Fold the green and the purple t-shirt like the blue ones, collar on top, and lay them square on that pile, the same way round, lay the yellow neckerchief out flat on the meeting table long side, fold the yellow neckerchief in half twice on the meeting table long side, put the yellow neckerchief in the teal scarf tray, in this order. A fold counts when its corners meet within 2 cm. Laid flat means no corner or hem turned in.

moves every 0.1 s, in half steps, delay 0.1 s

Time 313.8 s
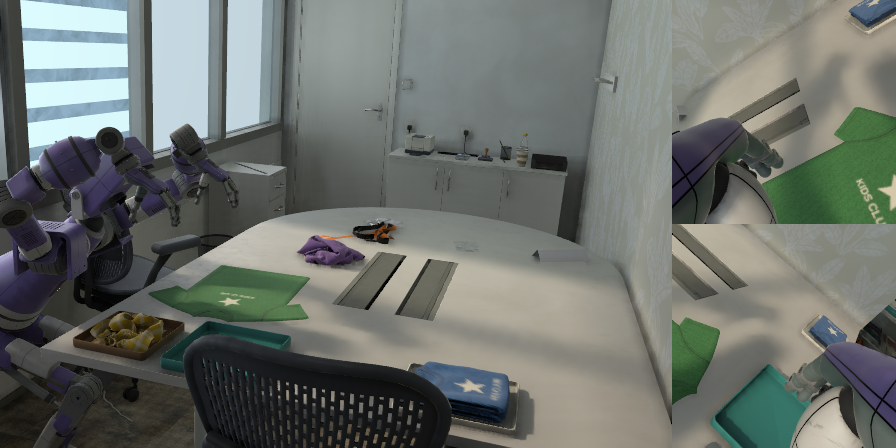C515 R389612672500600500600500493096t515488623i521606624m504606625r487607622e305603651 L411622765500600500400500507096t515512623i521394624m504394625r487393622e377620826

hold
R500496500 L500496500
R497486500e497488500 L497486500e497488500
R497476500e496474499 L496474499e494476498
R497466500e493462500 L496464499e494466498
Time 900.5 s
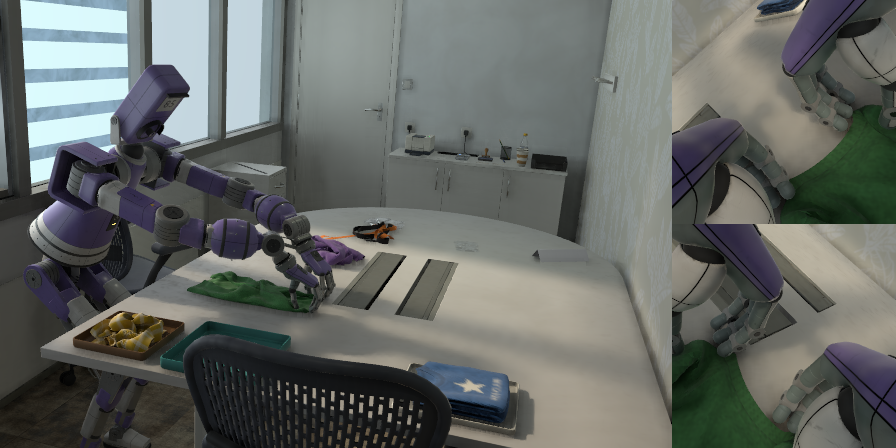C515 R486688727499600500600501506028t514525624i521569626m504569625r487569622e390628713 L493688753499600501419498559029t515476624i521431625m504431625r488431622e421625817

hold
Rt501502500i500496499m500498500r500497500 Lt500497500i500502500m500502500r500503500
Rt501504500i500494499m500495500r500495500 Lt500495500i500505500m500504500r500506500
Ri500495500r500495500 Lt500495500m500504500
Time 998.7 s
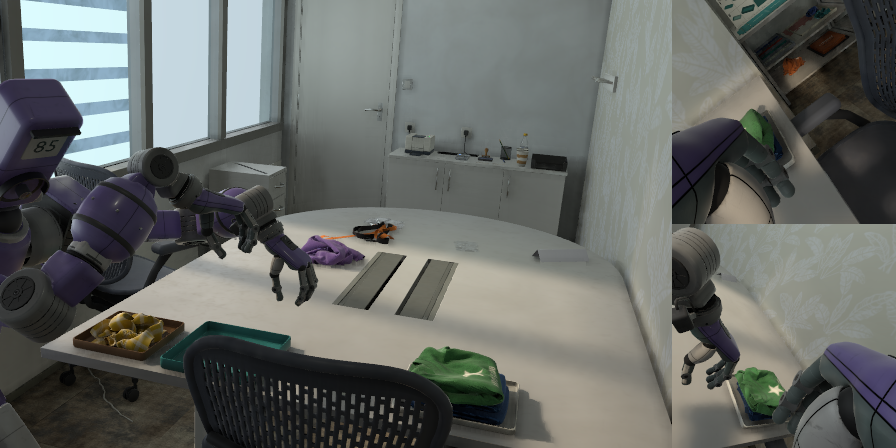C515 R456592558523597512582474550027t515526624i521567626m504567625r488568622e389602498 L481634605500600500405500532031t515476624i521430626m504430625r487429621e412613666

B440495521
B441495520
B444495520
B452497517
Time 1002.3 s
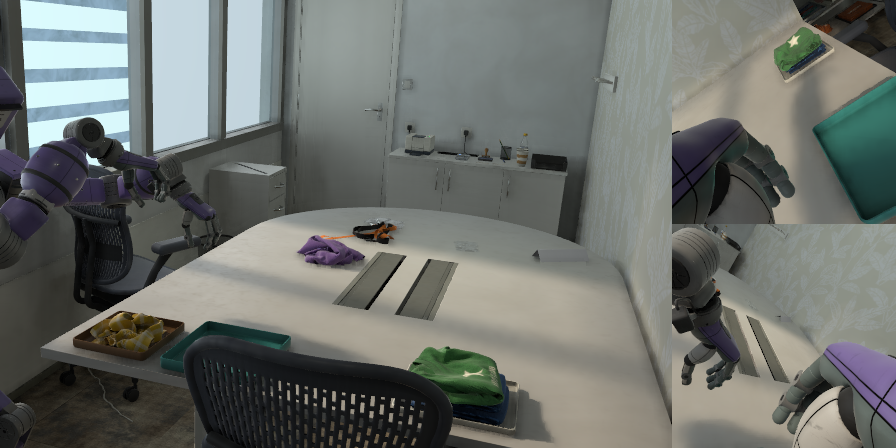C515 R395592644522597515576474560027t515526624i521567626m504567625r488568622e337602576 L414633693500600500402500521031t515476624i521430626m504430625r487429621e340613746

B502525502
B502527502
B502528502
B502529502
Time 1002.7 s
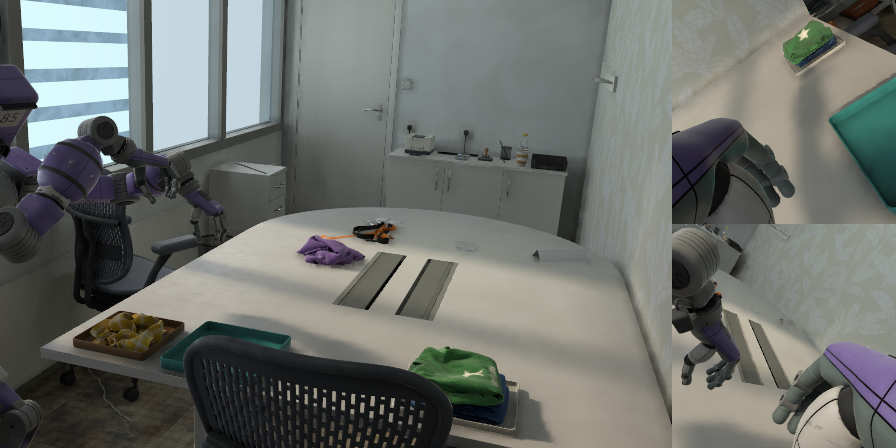C515 R399592656521597515576474560027t515526624i521567626m504567625r488568622e341602587 L418633705500600500402500520031t515476624i521430626m504430625r487429621e343613757

B502530502
B502532502
B502533502
B503534503
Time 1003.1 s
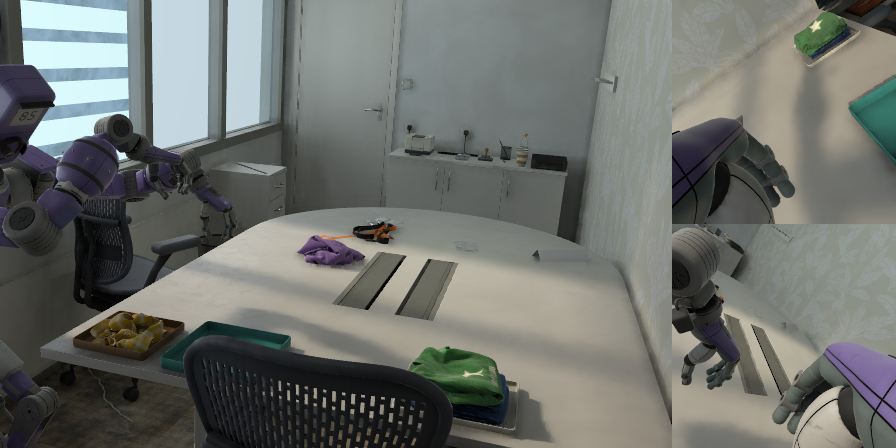C515 R403592669521597515575474561027t515526624i521567626m504567625r488568622e346602600 L422633718500600500402500520031t515476624i521430626m504430625r487429621e346613770

B503535503
B503535502
B503536502
B502537503
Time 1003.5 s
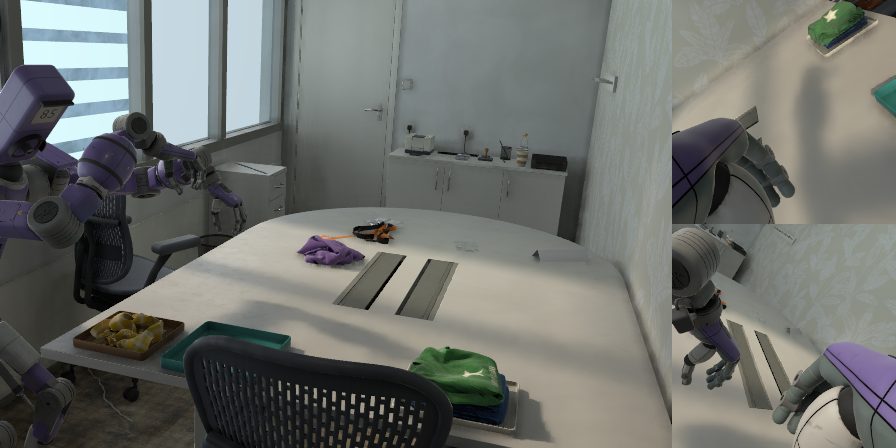C515 R408592685521597515575474561027t515526624i521567626m504567625r488568622e351602615 L427634734500600500402500519031t515476624i521430626m504430625r487429621e351613786

B502538503
B503538503
B503539503
B503540503
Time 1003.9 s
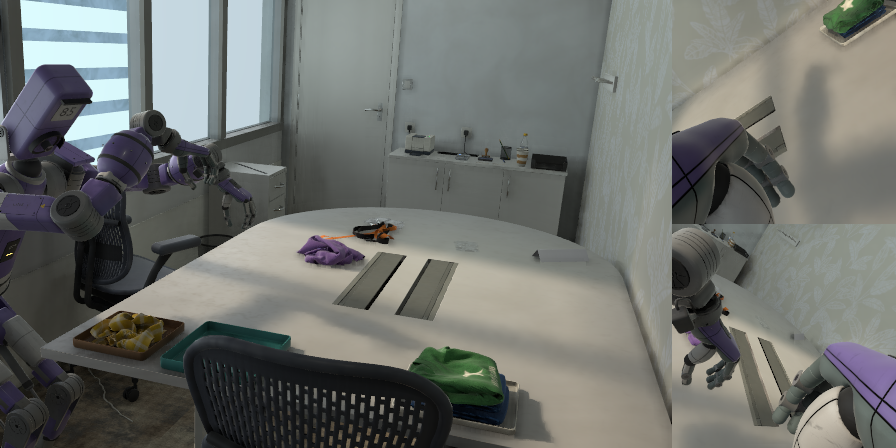C515 R413592702521597515574474562027t515526624i521567626m504567625r488568622e357602632 L432634751500600500402500518031t515476624i521430626m504430625r487429621e355613802

B503540503
B503540503
B503540502
B503540502
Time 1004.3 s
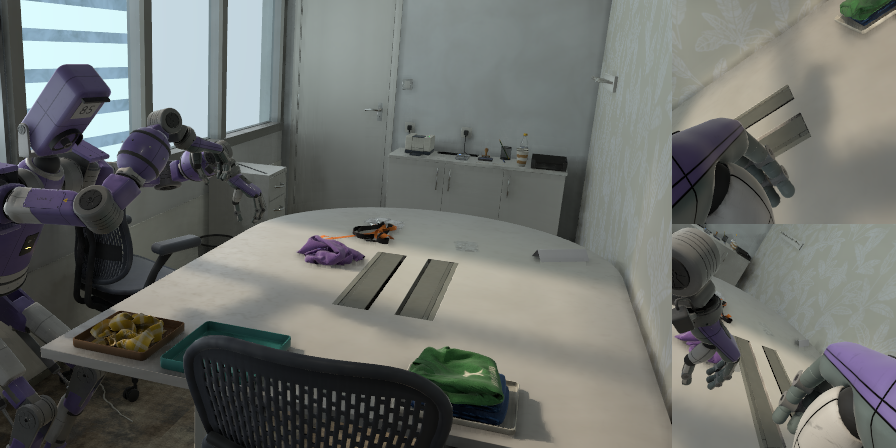C515 R418592718521597515574474562027t515526624i521567626m504567625r488568622e363602649 L436634767500600500402500517031t515476624i521430626m504430625r487429621e360613819

B503541503
B503541504
B503541503
B503541503
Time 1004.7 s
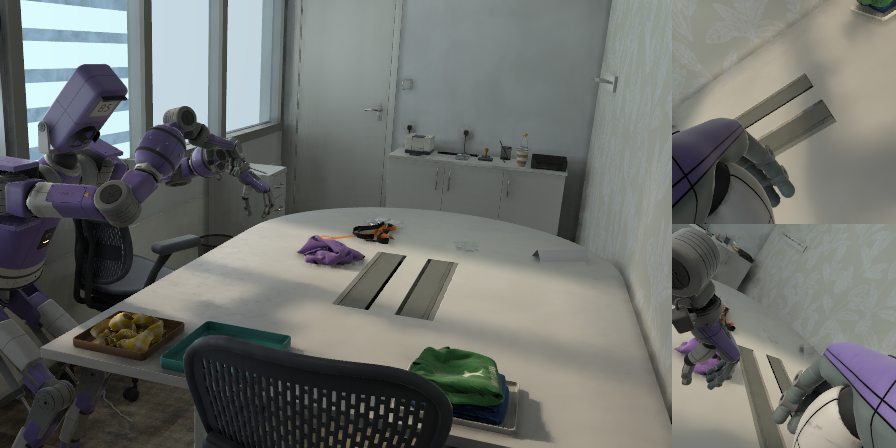C515 R424592738521597516573474563027t515526624i521567626m504567625r488568622e369602667 L442634788500600500401500516031t515476624i521430626m504430625r487429621e364613837

B503539503
B503539503
B503540502
B503539502
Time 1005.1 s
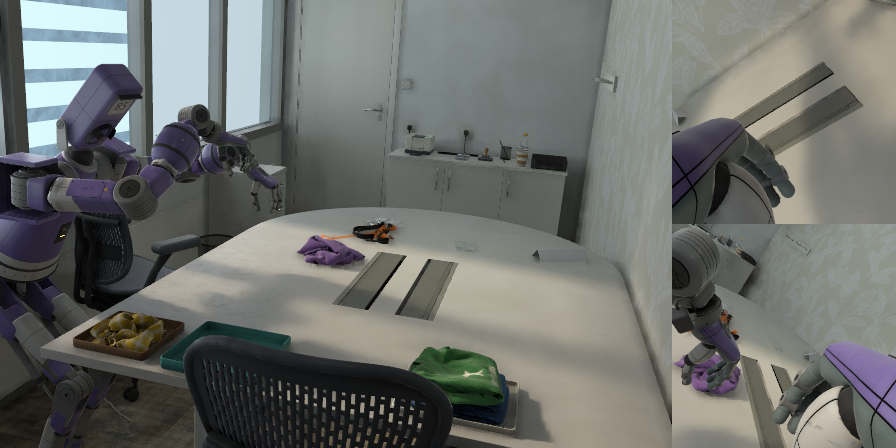C515 R429592754521597516573474564027t515526624i521567626m504567625r488568622e375602685 L446634804500600500401500516031t515476624i521430626m504430625r487429621e369613855

B503538503
B503537503
B503537503
B503535503
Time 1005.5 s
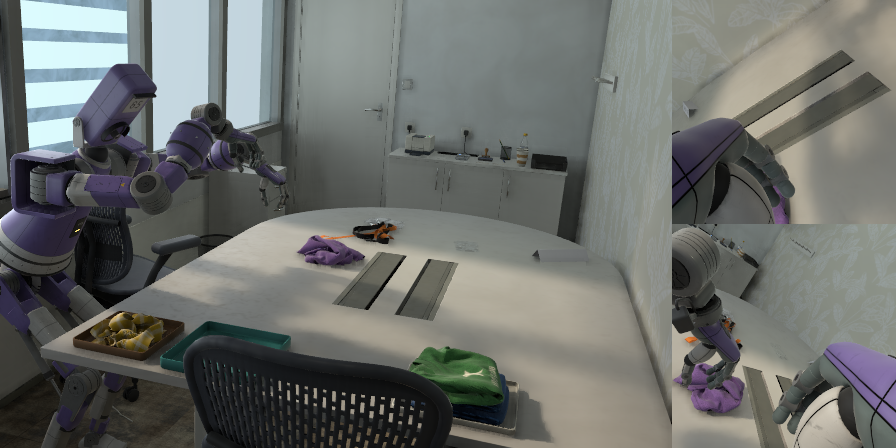C515 R435592773521597516572474564027t515526624i521567626m504567625r488568622e381602702 L451633823500600500401500515031t515476624i521430626m504430625r487429621e373613872

B503535503
B502534502
B502533502
B502532502
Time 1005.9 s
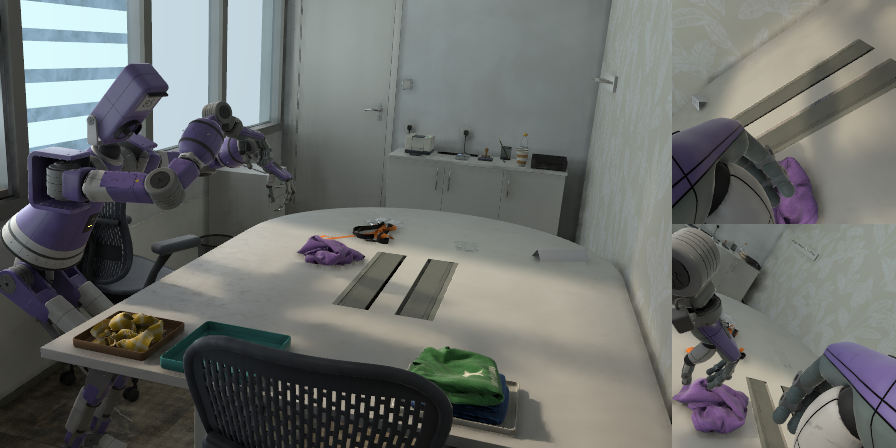C515 R439592788520597516571474565027t515526624i521567626m504567625r488568622e385602717 L455634838500600500401500514031t515476624i521430626m504430625r487429621e376613887

B502531502
B502529502
B503528502
B503527502
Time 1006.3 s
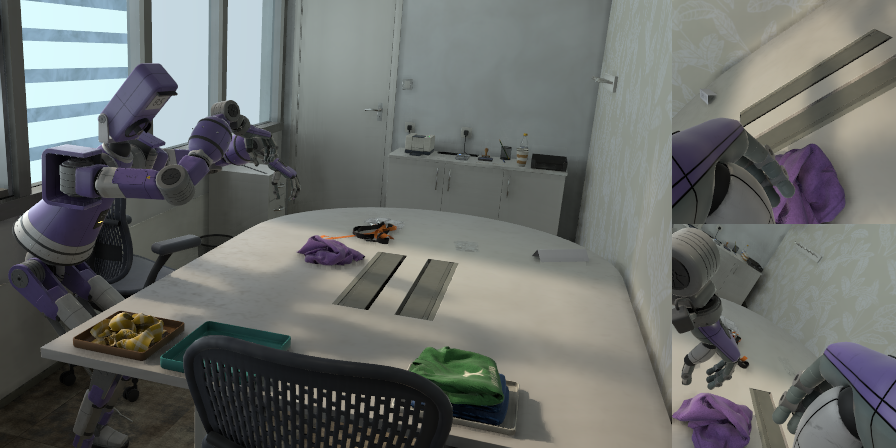C515 R442592802520597516571474565027t515526624i521567626m504567625r488568622e389602731 L458634852500600500401500513031t515476624i521430626m504430625r487429621e379613901

B502526502
B501524502
B501523502
B502521501
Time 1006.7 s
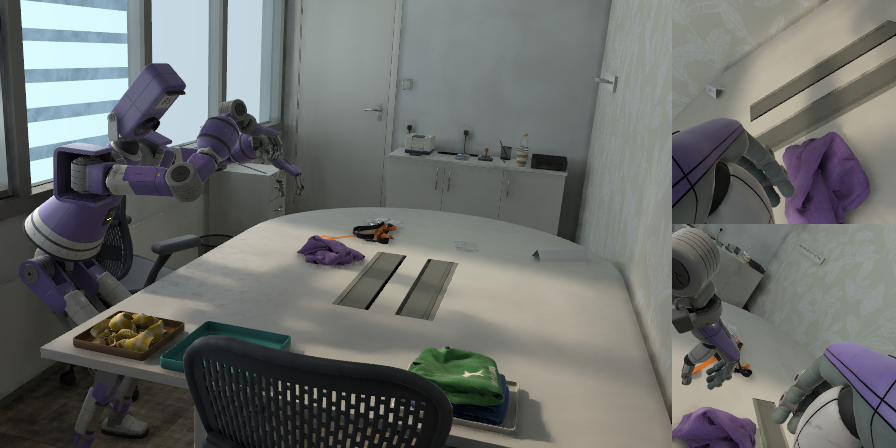C515 R446592815520597516571474566027t515526624i521567626m504567625r488568622e393602742 L461634866500600500401500513031t515476624i521430626m504430625r487429621e382613912

B502519501
B502518501
B501516501
B501515501
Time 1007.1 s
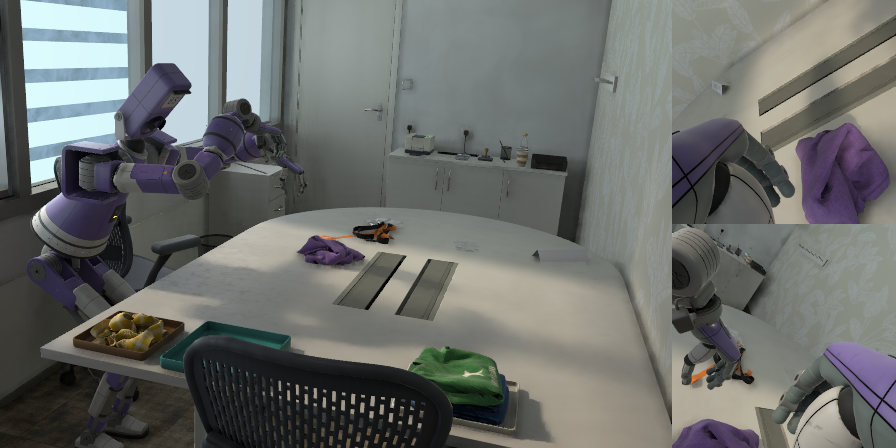C515 R448592824520597516570474566027t515526624i521567626m504567625r488568622e396602751 L463634875500600500401500512031t515476624i521430626m504430625r487429621e384613921

B501513501
B501511501
B500509501
B500507501
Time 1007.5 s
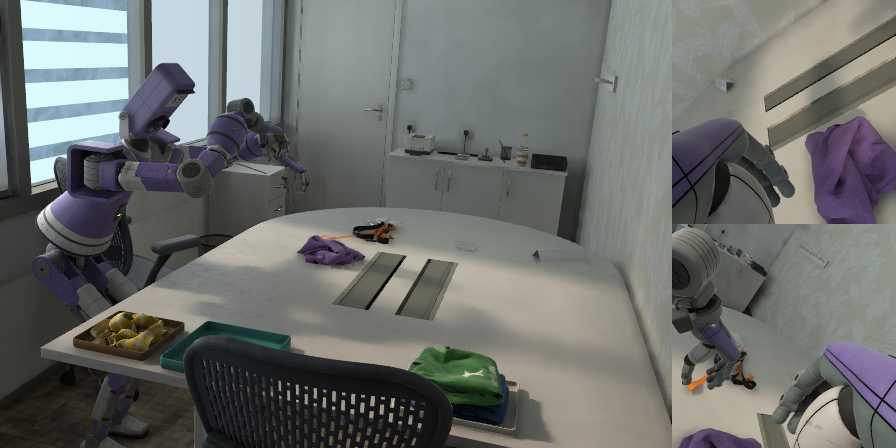C515 R449592830520597516570474566027t515526624i521567626m504567625r488568622e397602757 L464634880500600500401500512031t515476624i521430626m504430625r487429621e385613927

B501505500
B501504500
hold
hold
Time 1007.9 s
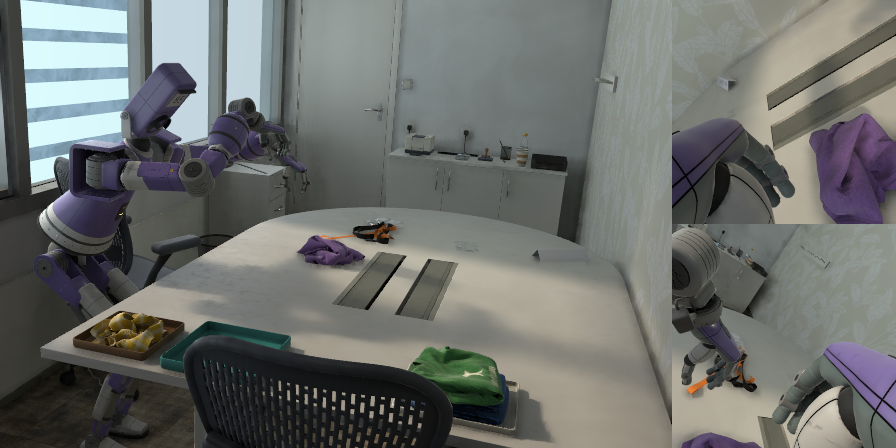C515 R450592833520597517570474566027t515526624i521567626m504567625r488568622e398602759 L465634883500600500401500512031t515476624i521430626m504430625r487429621e385613929

hold
hold
hold
hold
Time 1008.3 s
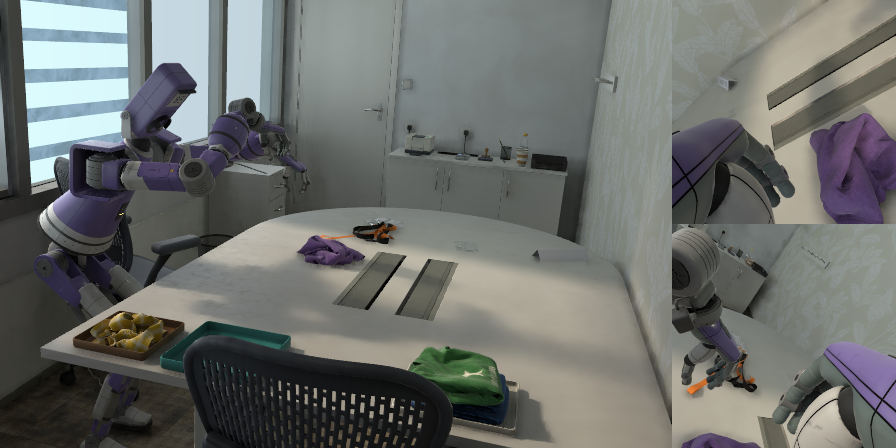C515 R450592833520597517570474566027t515526624i521567626m504567625r488568622e398602760 L465634883500600500401500512031t515476624i521430626m504430625r487429621e385613929

hold
R498506479500502500500t500499500i500501500m500501500r500501500 L505510496500504500500
R494512457500504500500 L511524491500510497500
R491518433502506501500 L514536483500514497500
R487524418500508503500 L515544482500516497500
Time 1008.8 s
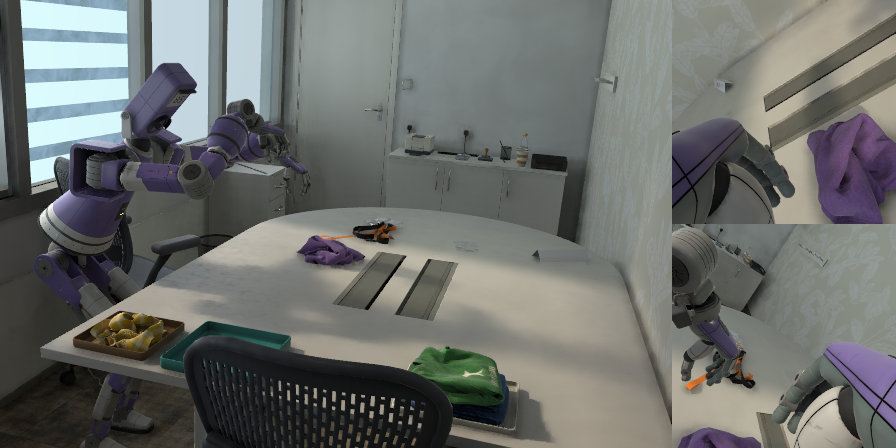C515 R449594829520597516571474565028t515525624i521568626m504568625r488569622e397604756 L466636883501600500401501515031t515476624i521430626m504430625r487429621e386614929

R485530411499508502500 L515546482500518497500
R485530414499508502500 L514544483498518496500
R484530412500508503500 L513546485498520496500
R480528415500508503500 L512544486500518497500
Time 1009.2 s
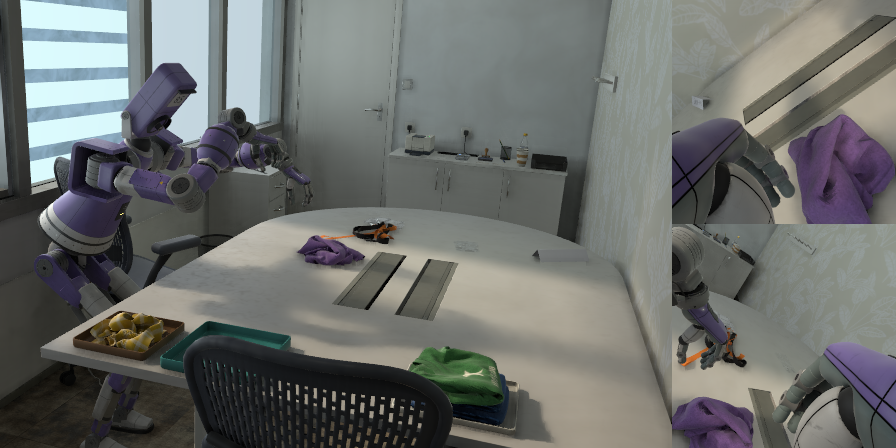C515 R446600810521597515575474561028t515525624i521568626m504568625r488569622e392612741 L470646879503600499404503528031t515476624i521430626m504430625r487429621e386618928

R480532415498508503500 L514546488500518497500
R480532417498508503500 L511546488499518494500
R482534418500506503500 L509544491499518494500
R481536420499506502500 L506540492500516497500
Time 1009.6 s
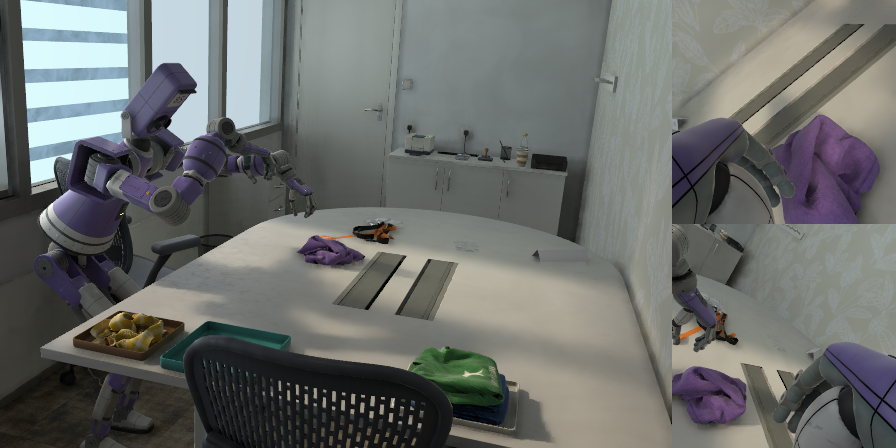C515 R442606791520597514579475556028t515525624i521568626m504568625r488569622e383619728 L472656876505600498409506542031t515476624i521430626m504430625r487429621e386622927

R479536422499506502500 L506540492498512499500
R475536424500504500500 L505540493498510499500
R471538423500504500500 L505540493498508499500
R469538422499506502500 L505538493500508497500
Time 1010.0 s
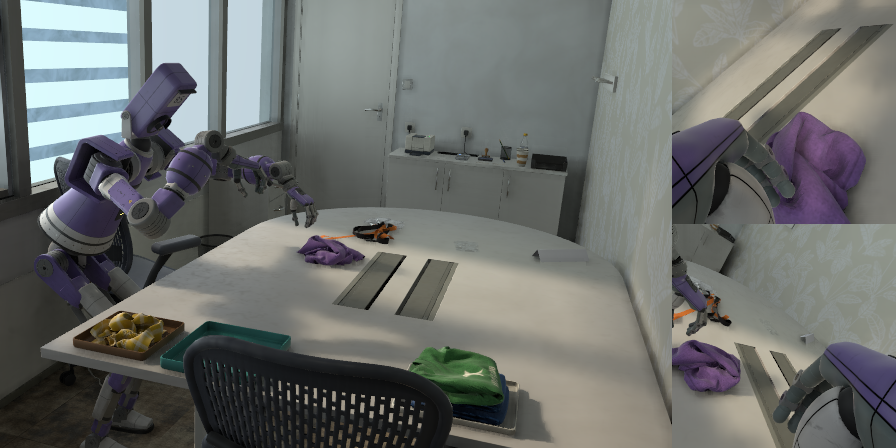C515 R437614774521597513581475553028t515525624i521568626m504568625r488569622e371626717 L474665874506600496414507551031t515476624i521430626m504430625r487429621e386626926

R471540420 L505540493500510497500e501510496
R471544420500504500500e414512456 L505540493498510499500
R469546422500504500500 L503538495498508499500
R468546428499504502500 L501536496498508499500
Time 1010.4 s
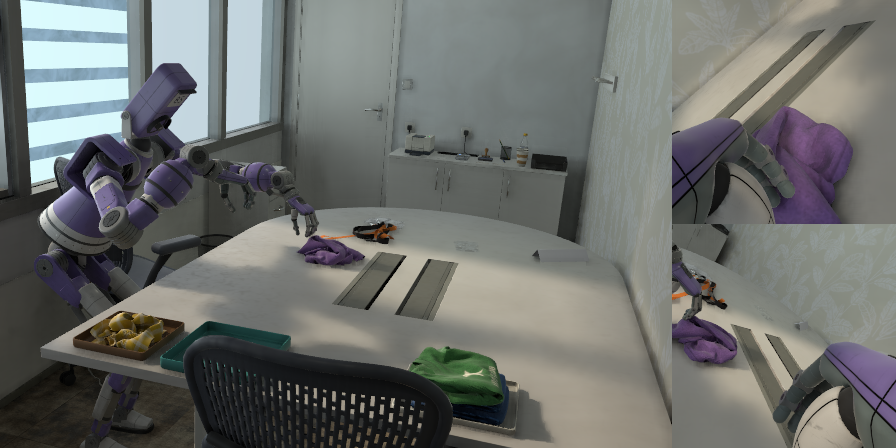C515 R430623756521597512583475550028t515525624i521568626m504568625r488569622e353631707 L475673872507600495418509557031t515476624i521430626m504430625r487429621e387628924

R473538442499504502500 L501530498500508497500
R478528455500504500500 L503522500
R487516474 L502512501500502500500
hold
